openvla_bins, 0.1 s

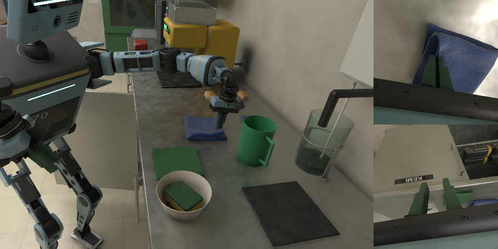R -341 98 631, 37 70 61, -33 -52 79, 26. L 132 5 1022, -18 86 48, -96 -5 -28, 3. Camera 568, 8 -85 -52

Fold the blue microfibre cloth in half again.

128 128 128 128 128 128 61 128 130 129 128 128 128 12
